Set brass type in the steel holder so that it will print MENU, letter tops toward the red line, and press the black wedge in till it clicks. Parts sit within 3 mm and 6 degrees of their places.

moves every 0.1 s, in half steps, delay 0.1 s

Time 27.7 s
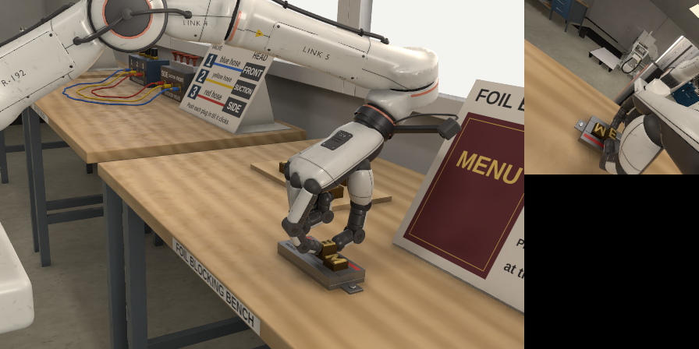C517 R523596454495600497411494454010t525544654i526585656m509564589r486560580l469559573e453513462

R498508498
R499506496
R501502496
R501498496
hold
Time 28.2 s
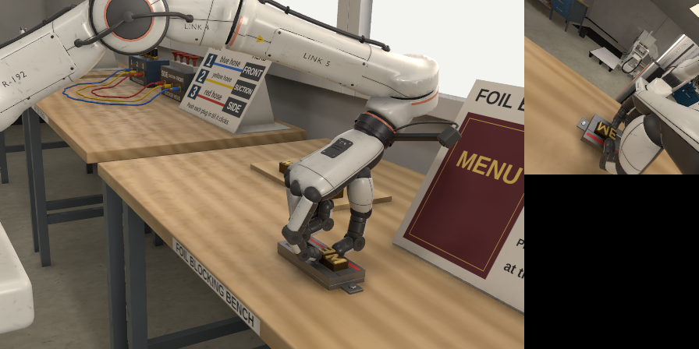C517 R523598453495600497411494454010t524544654i526586656m509564589r486560580l469559573e454514462

hold
Rr499501499
Rt500503499i500497499r500501500
Rt500499500i500500501r500499500
R498496500i500501500r500499500
R498494500t500498500i500502500
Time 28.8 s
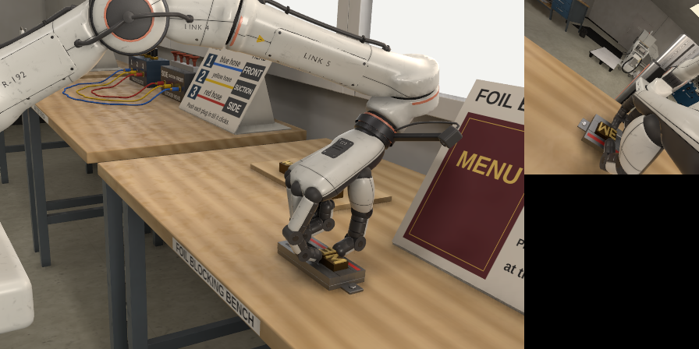C517 R524598453495600497411494454012t524543654i525587657m509564589r486560580l469559573e454514462

R498486500t500498500i500502499
R498476502t500496500i500503499
R500462510500492500500t500494500i499508500m500498506r500498503l500500503
R500452526502480500500t500496500m500497510r500498509l500499505
R501454550502460500500m500497511r500500507l501496506
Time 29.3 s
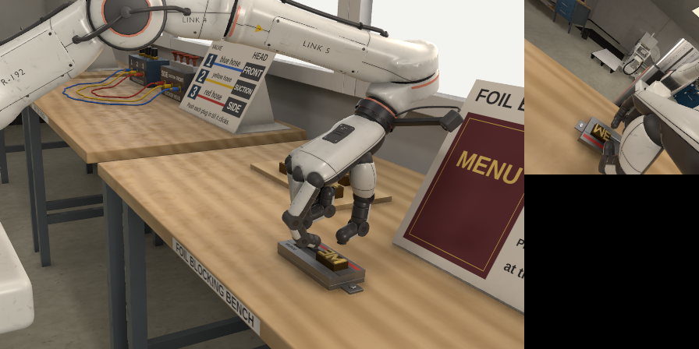C517 R524590456496600498415495448020t524537654i525594656m509562595r486558583l469559575e452511464

R505460574502442500500m500500509r500499505l501497507
R506470594502426500500m500501506r500500503l500500504
R508474608504416497500r500500503l500501504
R509480612504412497500m500500502r500500503l501500503
R508486610504414497500r500500503
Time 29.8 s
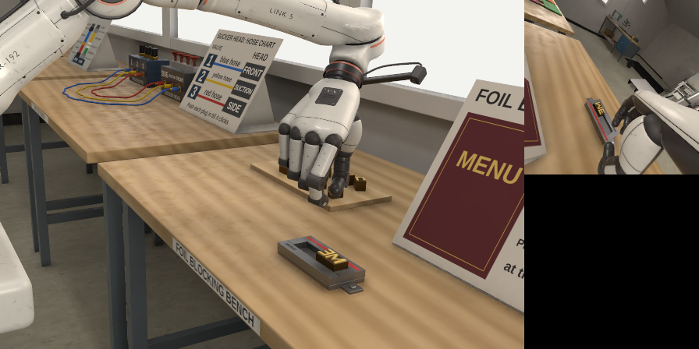C517 R526583478497600498461497408021t524537654i524596657m509562604r486558590l469557582e443503475

R509490614504412497500r500500503
R509494612503412495500r500500502l500499501
R509496612505412495500
R508498610505414495500t500503501i500498500
R508498610503412495500t500503500i500498499l500500499
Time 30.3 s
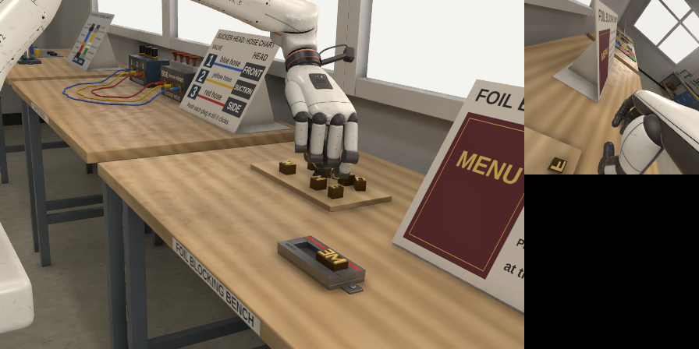C517 R530581512499600498550499413020t524537654i524596657m509562605r486557593l470555585e426492484

R508500610503412495500i500498500l501500500
R508502610505414495500i500498499
R510506610505414495500i500500501
R510512608505414495500i500499500
R510516606505420495500i500500501
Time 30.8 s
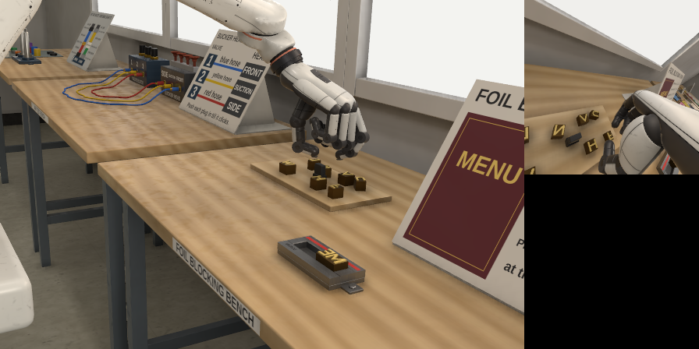C517 R533583539501600498596498470017t524540654i524594656m509562605r486557593l470555585e421489485

R508518592505436495500
R507518574505454495500
R505516548506472497500
R504512526
R503506510506498499500
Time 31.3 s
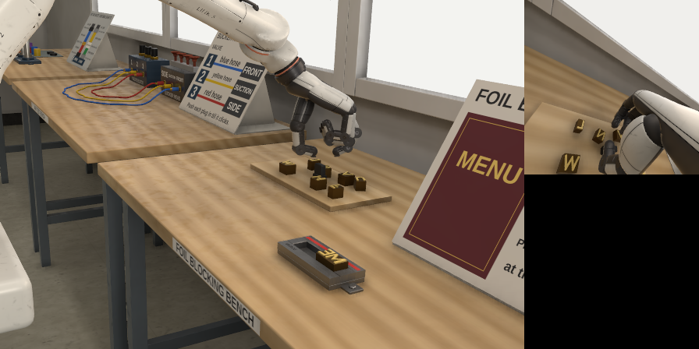C517 R535588560504600499599496517016t524540654i524594657m509562605r486557593l470555585e424493489

R502500500504500499500
hold
hold
R500500498
hold
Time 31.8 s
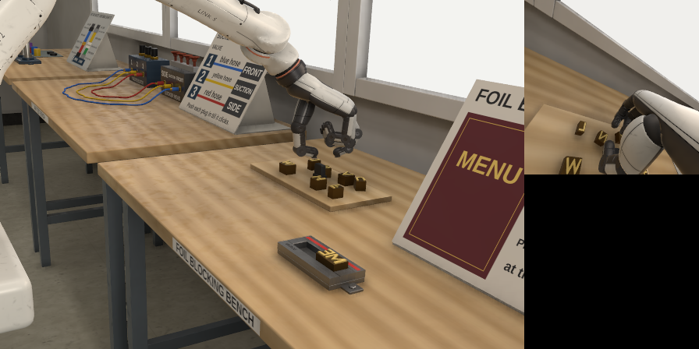C517 R535589561504600501599496517016t524540654i524594657m509562605r486557593l470555585e424493488

hold
R499498496
hold
R500498498
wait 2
R500508502
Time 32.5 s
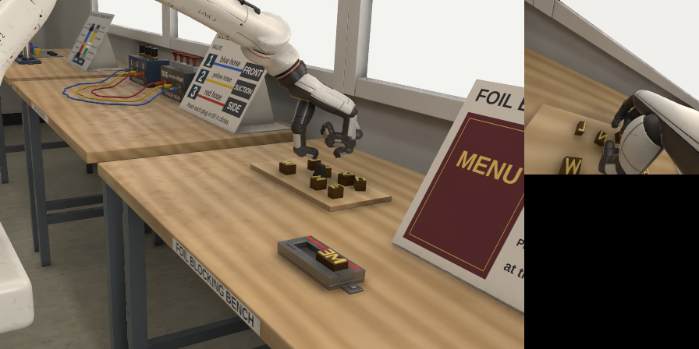C517 R535589561504600501599496517016t524540654i524594657m509562605r486557593l470555585e424493488

R501518506
R501526506
R500526502
R500524500
R500522498t500502501i500497500
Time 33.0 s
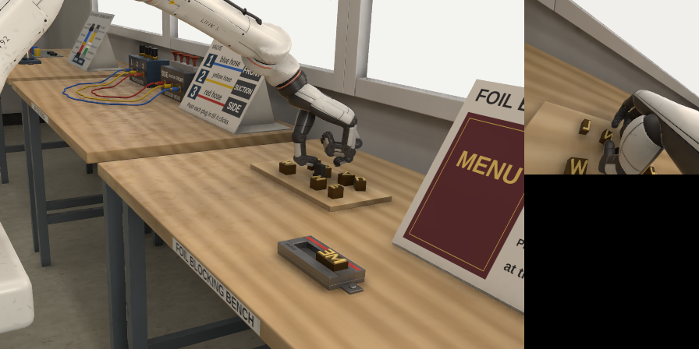C517 R536595562504600501599496516016t524540654i524594657m509562605r486557593l470555585e426495490

R498514498t500505501i500494500
R498506498
R500500498i501494500
Rt500497499i501494499
Rt500498499i500498499
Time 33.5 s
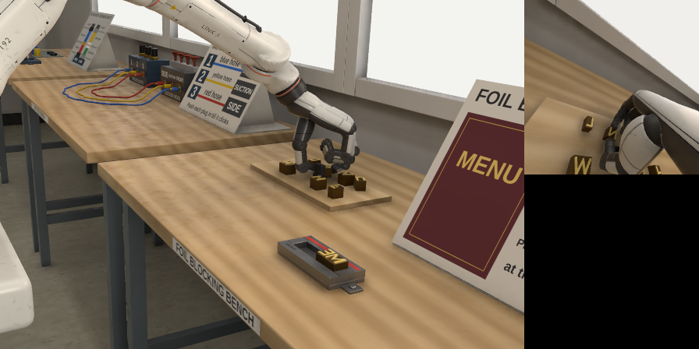C517 R536598562504600501599496517010t524543655i525587657m509562605r486557593l470555585e427496491

Rt500502498i500497498m500500498r500500498l500501498
Rt501507498i501497498m500499495r500500496l501500496
Rt501507498i501496498
Rt501508498i501494498m500500495r500500496l501501496
Rm500500495r500500496l501501496
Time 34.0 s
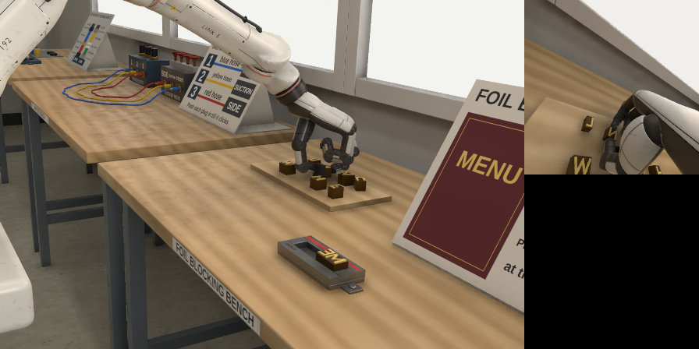C517 R536598562504600501599496517008t524544654i525586656m509561600r486557589l471555580e427496491

Rr500500496
Ri501493497m500500496r499501496l500501497
Rm500500496r499501496l500501497
R498496498
Rm500501496r500501496l500501497
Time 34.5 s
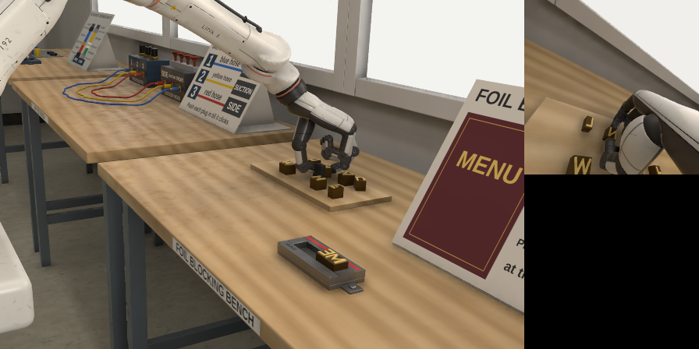C517 R536598562504600501599496517008t524544654i525586657m509561593r486558583l470557575e427496491

hold
hold
R500486498m500502498r499502498l500501499
R500474498
R499454496
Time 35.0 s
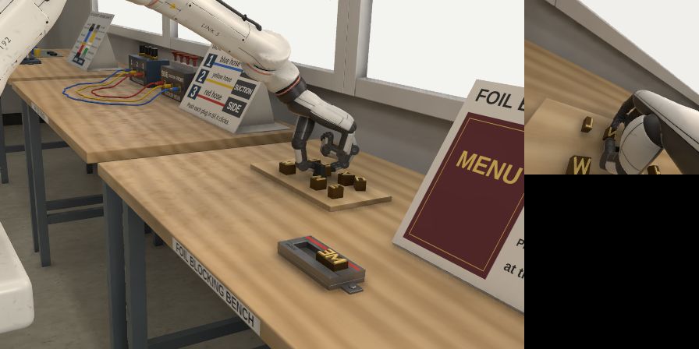C517 R536595562504600501599495517009t524544654i525586657m509564589r486560580l469559573e426495490

R498444488
R495442468500498500500
R492452445500496500500
R490466421500492500500
R488478405500490500500
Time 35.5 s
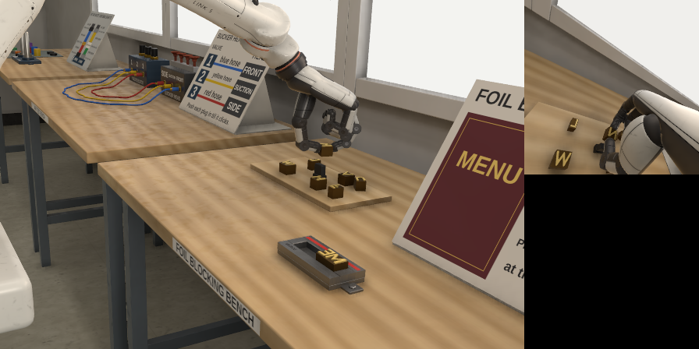C517 R534583551505600501598495520009t524544654i525586657m509564589r485560580l469559573e420487482

R486486393500490502500
R486490391500492502500
R485494389500492502500
R485496389500490502500
R488498391498490500500
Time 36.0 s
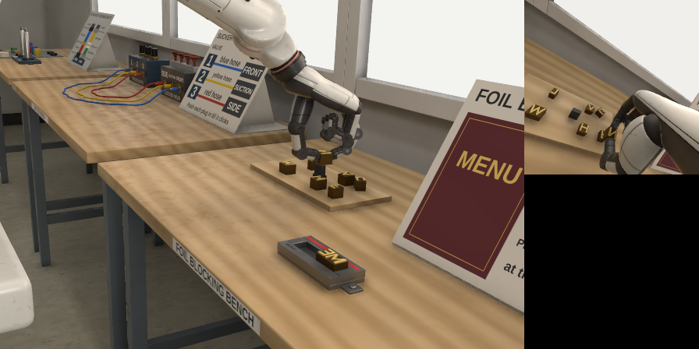C517 R530581522505600502596495529009t524544654i525586657m509564589r485560580l469559573e411479467

R488500391498492500500
R486500393500492502500
R486500391500490502500
R486504393498490500500
R484510393498490500500
